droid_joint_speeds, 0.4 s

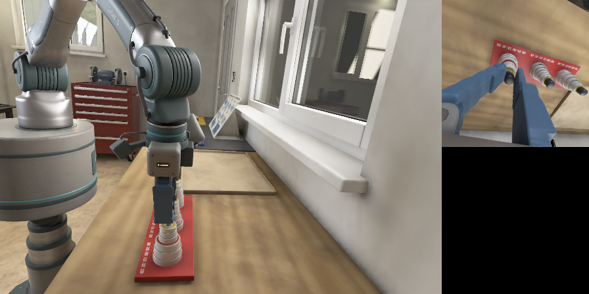R joints 72 50 77 5 58 -52, 249 -605 913, 5 11 -99, 39 91 12, 18. Torso joints 200. Base. Camera 116 -991 1156, 51 81 -27, 86 -51 9

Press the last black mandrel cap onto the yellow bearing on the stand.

[0.03, 0.04, -0.05, 0.07, 0.07, -0.07, 1.00, 0.000, 0.000, 0.000, 0.000]
